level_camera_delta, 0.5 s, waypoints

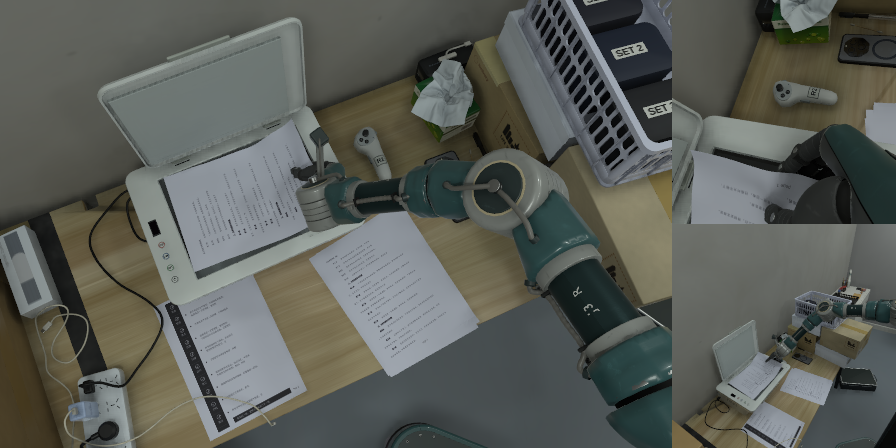R -46 981 452, -62 65 43, 78 49 39, 13, tips 15 33 124, 21 61 125, 4 61 125, -13 62 122, -28 64 109. Camera 1913, 2 94 33, 100 -2 0

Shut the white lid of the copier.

R553474505506513488513t500492500i500508500m500507500r500507500l500507500
